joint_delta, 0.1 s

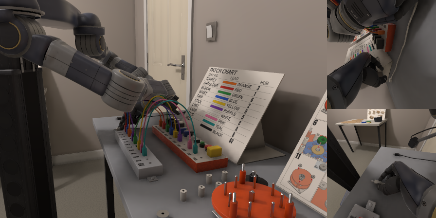R joints -8 63 -88 64 117 -82 -43, 236 120 22, -53 -33 -78, -52 85 -1, 0, tips 15 34 124, 16 56 125, 6 43 73, -10 40 65, -21 40 58. L joints 92 72 -121 123 21 -23 -19, 445 249 60, 69 28 -67, -37 93 0, 9, tips 15 -29 125, 15 -63 125, 6 -43 74, -10 -40 66, -22 -39 59. Torso joints 516. Base. Camera 554 -814 316, -15 96 -22, 99 15 0

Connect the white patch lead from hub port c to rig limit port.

R521491490590482547575499t502513495i502487495m500500497r500500497l501500498 L501499499500499500500500t500499500i501500500m500500499r500500500l501500499 B500500500
